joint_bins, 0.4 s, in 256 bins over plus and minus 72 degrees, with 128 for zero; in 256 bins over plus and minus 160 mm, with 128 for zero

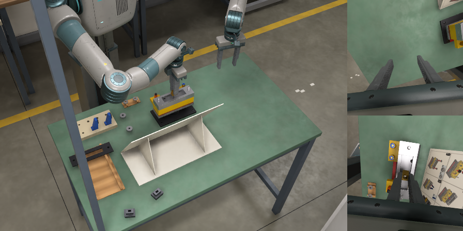R joints 74 5 -96 108 -108 88 26, 438 88 160, 0 0 -100, 98 -21 0, 18. L joints 92 65 -112 119 81 -72 -149, 490 375 187, 0 -1 -100, -41 -91 1, 68. Torso joints 897. Base. Camera 1385 -773 1506, -47 43 -77, 66 76 2

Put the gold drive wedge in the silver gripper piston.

127 128 127 127 127 127 127 0 128 128 128 128 128 128 128 135 128 128 128 128
